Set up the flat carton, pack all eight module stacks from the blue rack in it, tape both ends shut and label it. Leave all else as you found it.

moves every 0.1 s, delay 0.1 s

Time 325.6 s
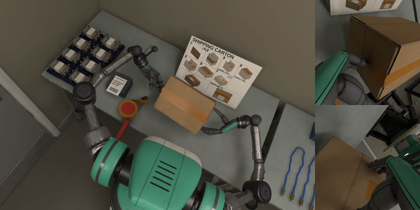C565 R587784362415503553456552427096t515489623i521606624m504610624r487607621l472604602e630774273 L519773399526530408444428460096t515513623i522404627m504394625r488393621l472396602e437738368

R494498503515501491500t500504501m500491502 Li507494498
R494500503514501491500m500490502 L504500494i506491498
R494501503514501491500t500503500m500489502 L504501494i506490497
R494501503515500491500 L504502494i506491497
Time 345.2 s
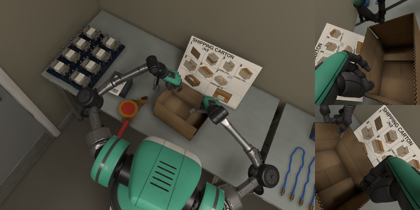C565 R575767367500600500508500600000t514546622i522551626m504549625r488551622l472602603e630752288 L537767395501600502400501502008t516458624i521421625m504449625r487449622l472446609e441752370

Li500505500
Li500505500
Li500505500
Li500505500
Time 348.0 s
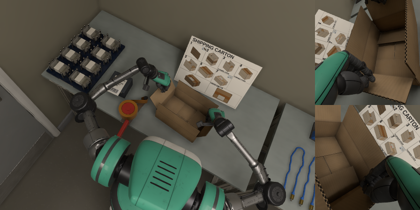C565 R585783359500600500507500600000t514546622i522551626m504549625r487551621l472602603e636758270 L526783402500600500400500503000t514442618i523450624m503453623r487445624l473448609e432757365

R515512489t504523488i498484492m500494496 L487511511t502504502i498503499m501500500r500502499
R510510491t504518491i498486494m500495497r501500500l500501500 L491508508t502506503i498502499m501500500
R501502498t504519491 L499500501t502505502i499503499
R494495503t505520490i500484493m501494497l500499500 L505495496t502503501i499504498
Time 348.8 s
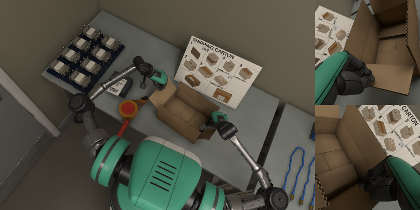C565 R589784356500600500507500600000t515552620i525545624m504549625r489549620l472599605e637757265 L522784406500600500400500502000t514443619i522449624m504453624r487450621l473448609e431758364

Rt502506497i495496498l500498501 L501500499t503498499m501502499
Rt501502499i495496498m500497499r500501500l500498501 Lt503497499i498507497
Rt501497501i497497498m500499499r500501501l500499500 Lt503496498i498508497
Rt502495502i499498499r500502501 L500501500t503495498
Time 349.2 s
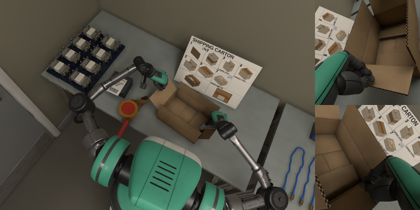C565 R589784356500600500508500600000t514552620i522548625m504549625r488549620l472595607e637757266 L522784405500600500400500502000t514443619i522449625m504453624r487451621l473448609e431757364

R500499500t502495502i499498499m501499499l500499500 L501500499t503494497i499509496m501503499
R499495503l500498501 L504494495t503493496m501503498
R496490505 L509488489t503492495i498510495
R492485508 L516484486t503491495m500504498r501501499e507494505
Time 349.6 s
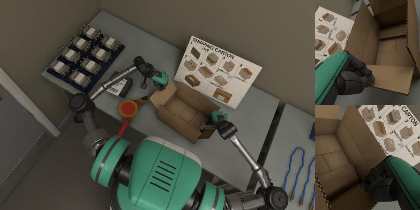C565 R589783357500600500508500600000t514552620i522549625m504550625r488551621l473590609e637757266 L523783404500600500400500502000t515442619i523449624m504452624r487451621l473448609e431757365

R487484508t502496502 L522484485t503490495i497510495
R483485507t502497502i499497499 L528485486t504490494i498511495
R480487505t502499501i499496499m500498499 L531488488t504489494
R477489501t502499500i499495498m500497499 L532491491t505488493i499512495m501505497
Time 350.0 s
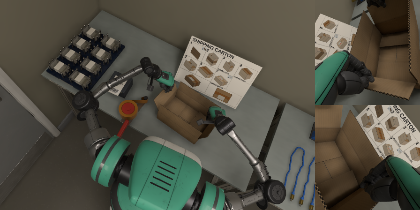C565 R584777360500600500508500600000t514552620i522549625m504550625r488551621l472590609e635756274 L532777398500600500400500502000t513442618i521449624m503452624r488452620l473448609e436756367

R474491497t502500500r500499500 L533493493t505487492i498513494
R473491494t503502499i498494497m501497499 L534494495l500501500
R472491494t503503499 L535494496
R471492495t503504498i499494497m501496498 L535496496e529494507
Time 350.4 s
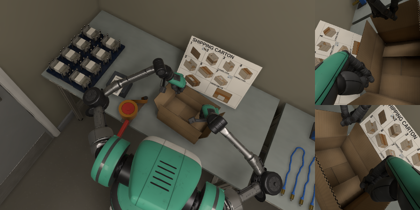C565 R575774360500600500508500600000t513552620i522548625m503550625r488551621l472590609e632755282 L543774396500600500400500502000t513442618i521450624m503452624r488452620l473448609e448755372

R471496497t503505498i499493497r500499500 L533499494
R474502501t503506498i499492497 L528505493
R479509505t503507497r500499499 L523512493
R484515506i498491496m501495497 L517519493
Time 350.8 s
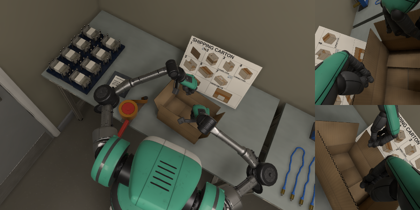C565 R562772358500600500508500600000t514552620i522548625m503550625r488549621l472590609e628754291 L559773393500600500400500502000t512441618i519450624m503452624r488452620l473449609e460754374

R487519505t503508496 L513523494
R488518502t504509495i498490495 L512522496
R488514499t504510494i498490495m501494497 L511518498
R490507494t504511494i498489495l500499500 L509509503
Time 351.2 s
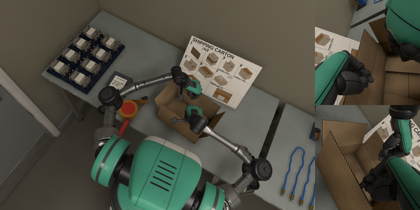C565 R557778360500600500508500600000t513553620i522548625m503550625r488549620l472590609e625756295 L565781391500600500400500502000t512441618i519450624m503452624r488452620l473449609e464757374

R490502490t504512494i497486494m501492497 L507503505
R487500487i498485494 L506499507
R483501487t504513493i497484493r500499500l500498500 L505498508
R481502488t504515492i496484492m502492496 L505498510
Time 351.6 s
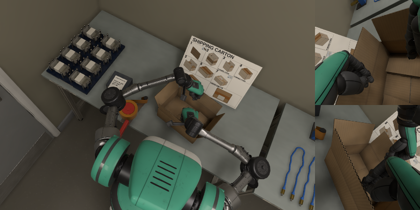C565 R552780357500600500508500600000t514553620i523548625m503549625r488549620l472589609e624757296 L568784392500600500400500502000t512441618i519450624m503452624r488452620l475450608e467758374

R481503489t505516491i497482492l500498501 L505498511
R481504490t505517490r500499500l500498500 L506498512
R480506490m501491495l500499500 L506499511
R480509491 L506501512
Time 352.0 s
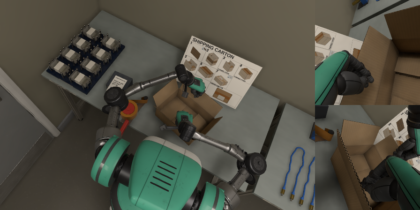C565 R545781353500600501508499600000t514553620i522548625m504549625r488548620l472586610e620757300 L571784396500600500400500502000t512441618i519450624m503452624r489453619l476450608e470757374

R481511491t504516491r500499500l500499500 L505503513
R482514492t504511495i497486494m502493497l500499500 L505504514
R484515493t504506497i497489495m502495497r500500501e490510507 L505505515
R485517495t503501500i498492497m502497499 L505507514
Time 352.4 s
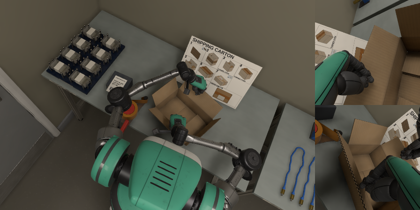C565 R537785350500600501508499600000t513553620i522547625m502548625r488547620l472584610e616758305 L573785401500600500400500502000t512441618i519450624m503452624r489455619l475450608e474757373

R487519497t503495502i500499499m502500499r500503501l500501500e494502506 L505509514
R488521498t504499501i501497498m502498498e496495506 L504511514
R490517499t503500501i500496498r500502500 L502511513
R494505501t503503499i499494497m501496497 L498504507
